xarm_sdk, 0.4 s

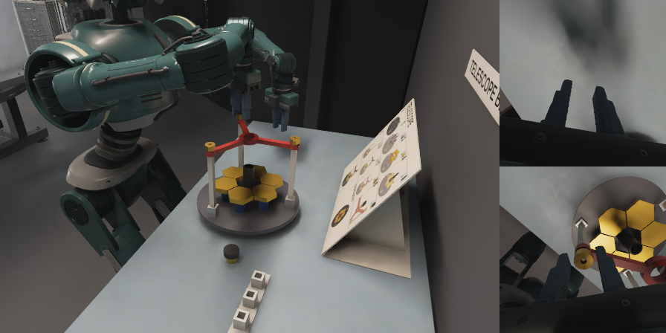R 305 88 1034, 2 -1 -100, 86 -50 2, 33. L 358 318 911, 0 0 -100, 87 -50 0, 28. Base. Camera 622 -753 1382, -28 82 -50, 94 33 1
right.set_servo_cartesian([304.5, 87.5, 1033.6, 178.7, -0.2, 59.8])
right.set_gripper_position(257)
left.set_servo_cartesian([357.7, 317.9, 910.5, -179.9, 0.0, 60.3])
left.set_gripper_position(219)
base.move(0.0, 0.0, 0.0)

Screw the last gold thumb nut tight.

right.set_servo_cartesian([304.6, 87.2, 1033.5, 178.7, -0.2, 59.9])
right.set_gripper_position(2)
left.set_servo_cartesian([358.0, 318.1, 910.7, -179.9, 0.0, 60.3])
base.move(0.0, 0.1, 0.0)
